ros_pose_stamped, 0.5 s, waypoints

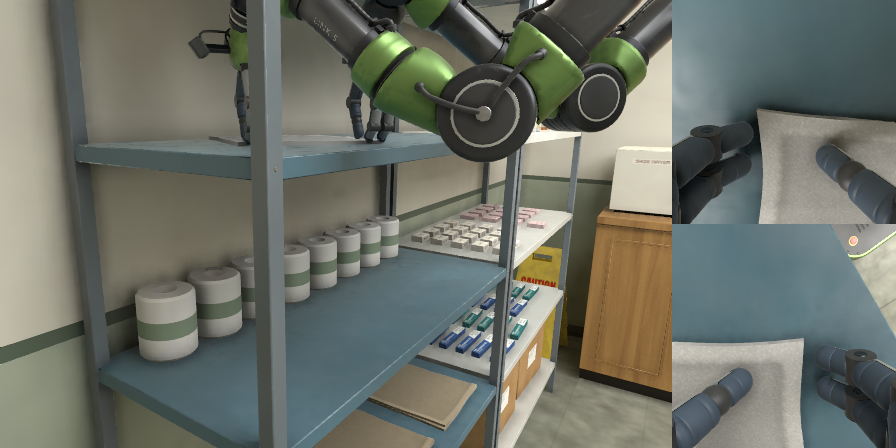R 558 136 1262, 4 -2 -100, -86 51 -4, 41, tips 0 -30 145, 12 29 147, -12 29 147. L 660 299 1261, 4 -3 -100, 86 -51 4, 42, tips 0 30 146, 12 -29 146, -12 -29 146. Camera 137 831 1281, 56 -80 -21, -82 -57 1
right_pose: {position: {x: 0.5578, y: 0.1362, z: 1.2623}, orientation: {x: -0.493, y: 0.870, z: -0.019, w: 0.011}}
right_gripper: {position: 0.0415}
right_thumb: {thumb_x: 0.0000, thumb_y: -0.0299, thumb_z: 0.1455}
right_index: {index_x: 0.0115, index_y: 0.0287, index_z: 0.1468}
right_middle: {middle_x: -0.0115, middle_y: 0.0287, middle_z: 0.1468}
left_pose: {position: {x: 0.6600, y: 0.2988, z: 1.2612}, orientation: {x: 0.869, y: 0.493, z: 0.008, w: 0.021}}
left_gripper: {position: 0.0417}
left_thumb: {thumb_x: 0.0000, thumb_y: 0.0301, thumb_z: 0.1456}
left_index: {index_x: 0.0115, index_y: -0.0287, index_z: 0.1462}
left_middle: {middle_x: -0.0115, middle_y: -0.0287, middle_z: 0.1462}

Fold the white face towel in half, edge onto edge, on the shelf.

right_pose: {position: {x: 0.5579, y: 0.1362, z: 1.2579}, orientation: {x: -0.494, y: 0.869, z: -0.015, w: 0.009}}
right_gripper: {position: 0.0421}
right_thumb: {thumb_x: 0.0000, thumb_y: -0.0306, thumb_z: 0.1457}
right_index: {index_x: 0.0115, index_y: 0.0286, index_z: 0.1467}
right_middle: {middle_x: -0.0115, middle_y: 0.0286, middle_z: 0.1467}
left_pose: {position: {x: 0.6591, y: 0.2988, z: 1.2586}, orientation: {x: 0.870, y: 0.493, z: 0.007, w: 0.018}}
left_thumb: {thumb_x: 0.0000, thumb_y: 0.0298, thumb_z: 0.1451}
left_index: {index_x: 0.0115, index_y: -0.0291, index_z: 0.1463}
left_middle: {middle_x: -0.0115, middle_y: -0.0290, middle_z: 0.1463}
